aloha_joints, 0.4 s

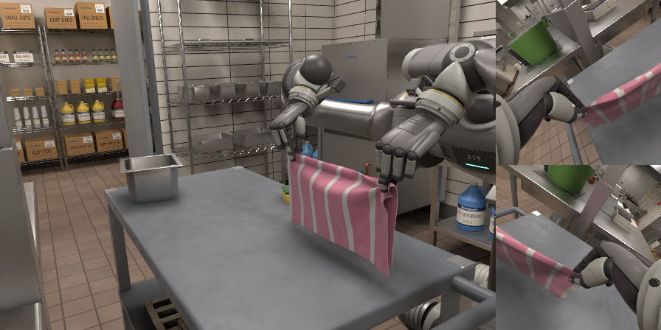R joints 142 71 -70 133 84 -84 69, 611 -199 1021, 0 21 -98, 100 -2 0, 0, tips 13 31 105, 14 42 105, 5 38 53, -9 36 47, -18 35 43. L joints 141 43 -70 130 76 -93 88, 616 56 1021, 0 -21 -98, -100 3 0, 0, tips 13 -32 105, 14 -44 106, 5 -38 53, -9 -36 47, -18 -36 42. Torso joints 78. Camera 1069 449 1201, -46 -85 -24, -87 48 -4
[2.466, 0.749, -1.219, 2.271, 1.331, -1.619, 1.539, 0.00, 0.013, -0.032, 0.105, 0.014, -0.044, 0.106, 0.005, -0.038, 0.053, -0.009, -0.036, 0.047, -0.018, -0.036, 0.042, 2.479, 1.231, -1.218, 2.320, 1.472, -1.469, 1.198, 0.00, 0.013, 0.031, 0.105, 0.014, 0.042, 0.105, 0.005, 0.038, 0.053, -0.009, 0.036, 0.047, -0.018, 0.035, 0.043, 0.078]

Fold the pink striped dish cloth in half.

[2.424, 0.748, -1.244, 2.229, 1.274, -1.583, 1.495, 0.00, 0.014, -0.049, 0.099, 0.017, -0.028, 0.099, 0.005, -0.038, 0.053, -0.009, -0.036, 0.046, -0.018, -0.036, 0.042, 2.433, 1.207, -1.241, 2.279, 1.413, -1.432, 1.177, 0.00, 0.014, 0.049, 0.098, 0.017, 0.026, 0.098, 0.005, 0.038, 0.053, -0.009, 0.036, 0.047, -0.018, 0.034, 0.043, 0.078]
